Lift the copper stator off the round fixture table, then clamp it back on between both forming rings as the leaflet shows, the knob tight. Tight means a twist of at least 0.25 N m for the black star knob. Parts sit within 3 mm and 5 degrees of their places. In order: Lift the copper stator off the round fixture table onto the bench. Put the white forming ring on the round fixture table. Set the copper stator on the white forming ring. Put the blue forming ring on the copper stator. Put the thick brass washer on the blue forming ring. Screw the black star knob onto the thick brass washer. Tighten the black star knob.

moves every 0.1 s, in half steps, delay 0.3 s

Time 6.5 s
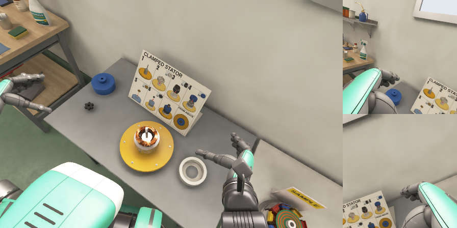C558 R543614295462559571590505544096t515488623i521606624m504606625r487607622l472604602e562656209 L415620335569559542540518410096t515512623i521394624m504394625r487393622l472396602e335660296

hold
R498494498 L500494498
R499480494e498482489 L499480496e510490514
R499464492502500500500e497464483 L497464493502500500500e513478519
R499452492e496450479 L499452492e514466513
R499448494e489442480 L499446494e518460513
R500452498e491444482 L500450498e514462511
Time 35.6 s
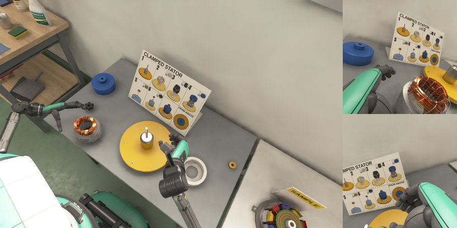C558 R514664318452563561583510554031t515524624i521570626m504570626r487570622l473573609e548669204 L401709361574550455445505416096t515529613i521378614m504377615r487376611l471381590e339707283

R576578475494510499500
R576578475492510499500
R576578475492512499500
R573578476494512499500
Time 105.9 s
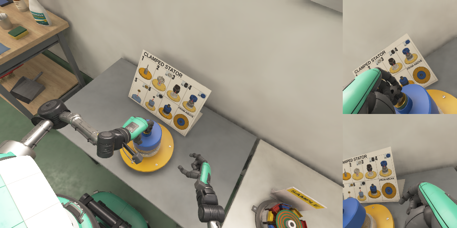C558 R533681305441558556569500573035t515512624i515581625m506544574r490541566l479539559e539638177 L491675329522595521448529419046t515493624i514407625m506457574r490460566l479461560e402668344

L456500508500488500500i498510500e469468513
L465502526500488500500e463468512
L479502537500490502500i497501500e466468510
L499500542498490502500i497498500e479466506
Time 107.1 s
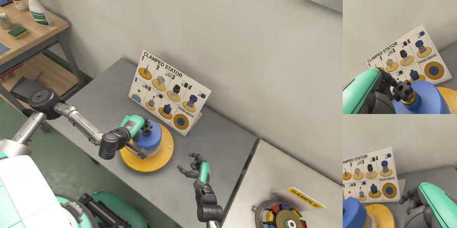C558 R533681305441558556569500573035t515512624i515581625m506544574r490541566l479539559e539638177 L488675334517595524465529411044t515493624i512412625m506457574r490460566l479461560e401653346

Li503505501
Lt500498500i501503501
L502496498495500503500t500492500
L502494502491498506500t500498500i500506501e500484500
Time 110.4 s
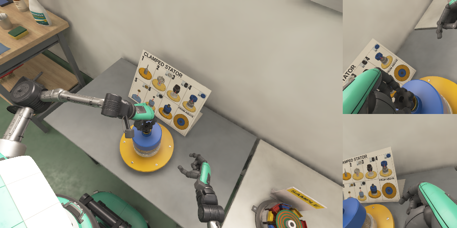C558 R533681305440558556569500573035t515512624i515581625m506544574r490541566l479539559e539639177 L491673337499600500408499460016t518474624i514430625m507456564r490460557l478459552e389646348

L498496498500548500500e500508500
L499498496500546500500
L499498496500544500500t494469488
L499498494500542500500
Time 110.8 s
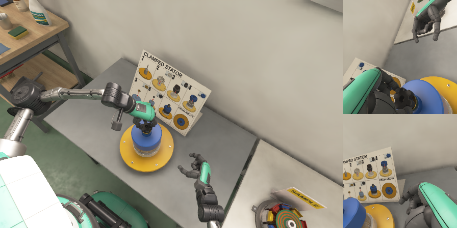C558 R533681305441558556569500573035t515512624i515581625m506544574r490541566l479539559e539639177 L491673338500600500400500496016t521474624i515430625m507455563r490458556l478458551e387650348

L499498494500540500500
L497498493498538500500
L497498491498536500500t489469488i506536486r500499500
L497498491500524500500
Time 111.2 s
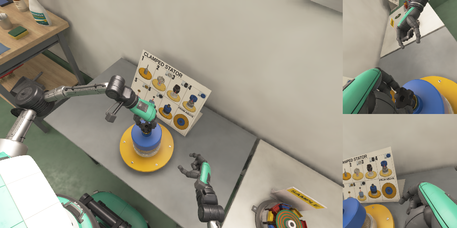C558 R533681305441558556569500573035t515512624i515581625m506544574r490541566l479539559e539638177 L491673338500600500403500526016t523473624i515430625m507455563r490458556l478458551e389652348

Lt486469488i506537485
hold
L497498491500506502500t486469487i507538484
hold
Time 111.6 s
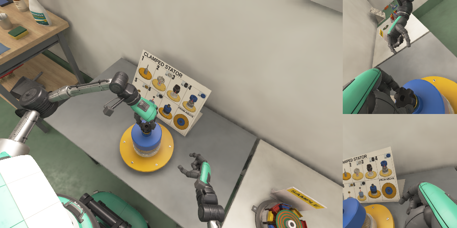C558 R533681305440558556569500573035t515512624i515581625m506544574r490541566l479539559e539638177 L491673338501600500409501542015t525473624i514430626m507455563r490457556l478458551e391653348

L497498491500504502500t493476492i505530490
L497498491500492502500t496492498i502510498
L497498493500478500500t501500500i500499500
L497498493500472500500t501501500i500499500e484488501
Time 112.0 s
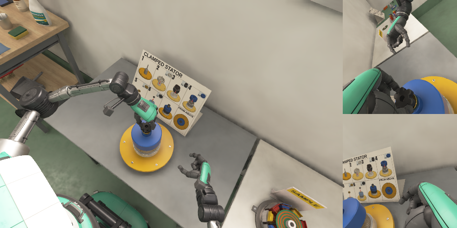C558 R533681305440558556569500573035t515512624i515581625m506544574r490541566l479539559e539638177 L491673338501600500409500542015t523473624i514430626m507455563r490457556l478458551e392653348

L497498495500472500500t503501500i500498500
L499498496498480500500t503501500i500498500
Lt502504499i500496499m500500502r500501501l500501501
Lt500511499i501491499m500501506r500500503l501503503
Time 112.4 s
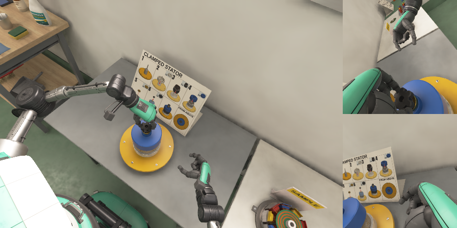C558 R533681305441558556569500573035t515512624i515581625m506544574r490541566l479539559e539639177 L491673337500600500404500527020t520476624i514427626m507455563r490457556l478458551e389652348

L500498498t497516499i501486499r500501504l501503504
L500488500t495512500i501492500m500500506r500501503l501501505
L498476502t495505500i500498500m500500506r500502506l500500504
L487464506496494499500t497499500l500500502
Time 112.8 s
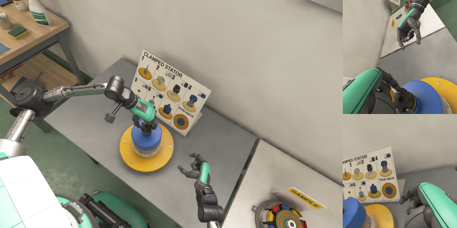C558 R533681305441558556569500573035t515512624i515581625m506544574r490541566l479539559e539638177 L491672337501600499402501521031t521484624i515420625m507456567r490457558l478460553e388652348

L474458510490488498500r500501505l500500502
L461466515483482495500r500500502
L449478522479478492500l501500502
L443488524477476492500m500500501r500500501
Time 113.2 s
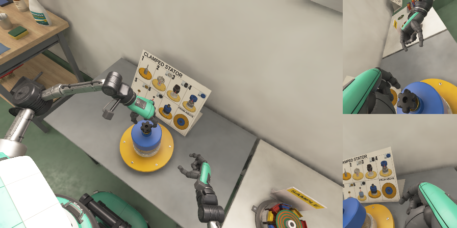C558 R533681305440558556569500573035t515512624i515581625m506544574r490541566l479539559e539638177 L489667338501600498402502518041t516492624i515415625m507456573r490460564l478461557e388650348

L443492522475474492500e424510491
L443498522475474492500l500500501e424510484
L445500523475474492500e426512481
L445498523477474492500
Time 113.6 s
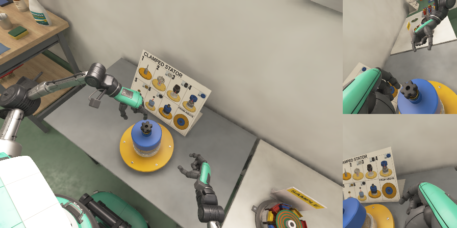C558 R533681305440558556569500573035t515512624i515581625m506544574r490541566l479539559e539638177 L479662342508598483400509501040t515491624i515415625m507456574r490460566l479461559e376651348

L444502520477474492500
L444500520475476492500
L443502522475476492500
L445502523475474492500
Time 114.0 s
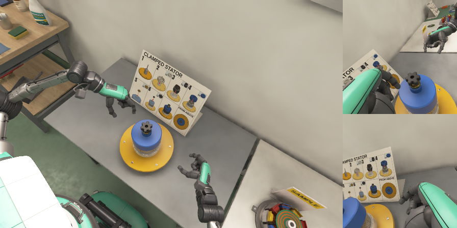C558 R533681304440558556569500573035t515512624i515581625m506544574r490541566l479539559e539639177 L467662346520593468403513479040t515491624i515415625m507456574r490460566l479461560e360654344

L446502521477476492500
L450502518479478494500
L459500515483482495500
L472500511487488496500
